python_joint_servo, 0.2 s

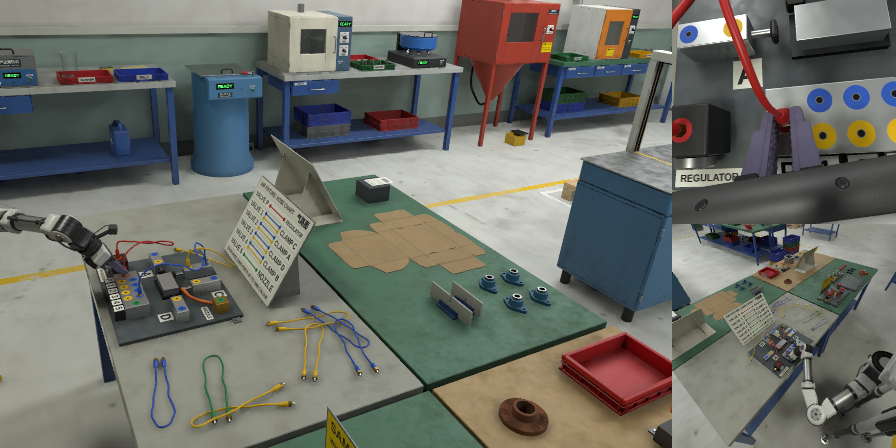R joints -81 73 93 128 -42 -79 -62, 734 137 73, 60 16 -79, 26 -97 0, 13. Torso joints 631. Base. Camera 759 -1545 1003, 34 84 -43, 93 -35 5
arm.servo_j([-1.419, 1.281, 1.616, 2.231, -0.734, -1.381, -1.075])
arm.gripper.move(0.013)
torso.move(0.631)
base.move(0.000, 0.000, 0.000)

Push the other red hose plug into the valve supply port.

arm.servo_j([-1.415, 1.281, 1.614, 2.228, -0.737, -1.384, -1.075])
arm.gripper.move(0.027)
